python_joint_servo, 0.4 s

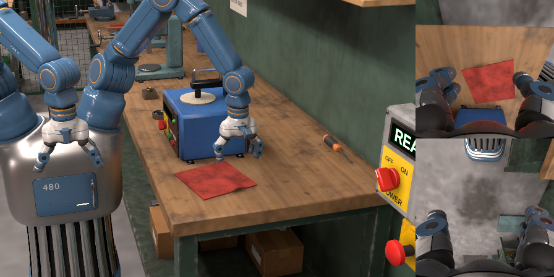R joints -25 37 4 97 -24 58 -46, 448 16 1098, 0 0 -100, 0 100 0, 115, tips 0 -72 116, 15 70 117, -15 70 117. L joints 17 22 -34 110 -3 37 48, 317 494 1004, 0 1 -100, 7 -100 -1, 84, tips 0 55 116, 15 -52 117, -15 -52 117. Torso joints 252. Camera 1710 8 1682, -88 25 -40, 27 96 0
right.servo_j([-0.439, 0.644, 0.075, 1.698, -0.415, 1.017, -0.809])
right.gripper.move(0.115)
right.move_thumb(0.000, -0.072, 0.116)
right.move_index(0.015, 0.070, 0.117)
right.move_middle(-0.015, 0.070, 0.117)
left.servo_j([0.294, 0.375, -0.598, 1.912, -0.047, 0.645, 0.844])
left.gripper.move(0.084)
left.move_thumb(0.000, 0.055, 0.116)
left.move_index(0.015, -0.052, 0.117)
left.move_middle(-0.015, -0.052, 0.117)
torso.move(0.252)

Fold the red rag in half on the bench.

left.servo_j([0.451, 0.365, -0.597, 2.020, 0.006, 0.505, 0.724])
left.gripper.move(0.050)
left.move_thumb(0.000, 0.036, 0.116)
left.move_index(0.015, -0.034, 0.117)
left.move_middle(-0.015, -0.034, 0.117)
